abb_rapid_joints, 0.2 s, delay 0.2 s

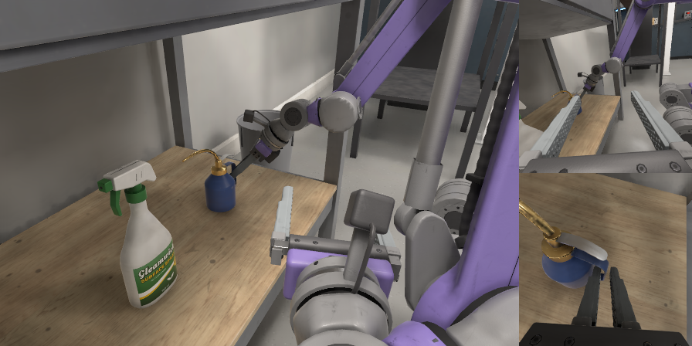R joints -5 68 135 9 35 165, 691 -82 66, 65 16 -74, 24 -97 0, 14. L joints 45 53 161 91 114 74, 330 292 305, 36 -93 -7, -93 -35 -5, 80. Torso joints 33. Camera 240 624 528, 41 -77 -48, -88 -47 0
T_ROB_R: MoveAbsJ [-5.0,68.5,135.5,9.1,34.6,165.2], vmax, fine, tool0;
T_ROB_R: g_MoveTo 13.6;
T_ROB_L: MoveAbsJ [44.9,53.1,161.0,91.1,113.7,74.4], vmax, fine, tool0;
T_ROB_L: g_MoveTo 80.0;
Set_torso [33.0];

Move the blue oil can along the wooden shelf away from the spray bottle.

T_ROB_R: MoveAbsJ [-5.1,70.0,134.6,9.0,34.5,165.2], vmax, fine, tool0;
